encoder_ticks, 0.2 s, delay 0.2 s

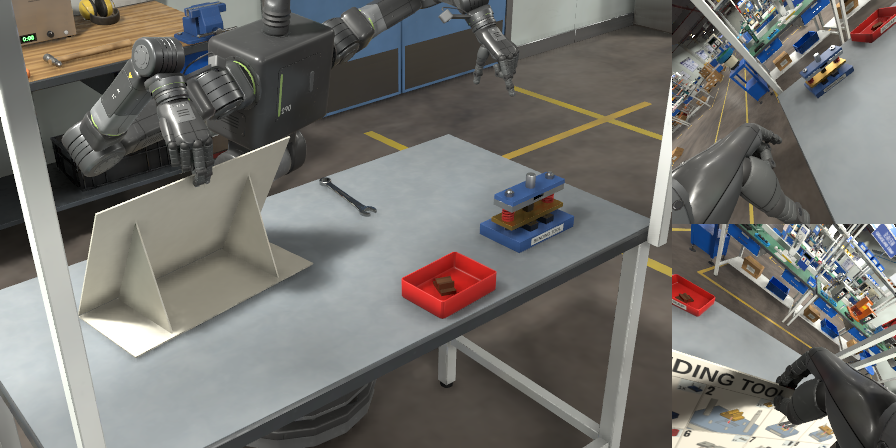R joints 137 98 -82 103 78 -101 23, 354 -569 256, 0 0 -100, 91 -41 0, 0, tips 14 36 124, 24 49 125, 5 53 124, -10 43 56, -22 42 51. L joints 148 71 -122 116 92 -64 30, 479 296 185, 0 0 -100, -97 26 0, 71, tips 15 12 123, 16 -104 124, 6 -44 74, -10 -40 66, -22 -39 60. Torso joints 179. Base. Camera 1408 -1533 909, -54 69 -47, 80 60 -4
3608,3157,1111,3225,2931,893,2307,0,14,36,124,24,49,125,5,53,124,-10,43,56,-22,42,51,3736,2853,665,3370,3095,1318,2393,71,15,12,123,16,-104,124,6,-44,74,-10,-40,66,-22,-39,60,179,0,0,2048

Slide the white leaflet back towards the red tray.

3601,3155,1113,3236,2906,888,2358,0,25,63,113,19,35,118,5,37,114,-10,44,56,-21,41,52,3736,2853,665,3370,3095,1318,2392,71,15,12,123,16,-106,123,6,-44,74,-10,-41,66,-22,-39,60,179,0,0,2048
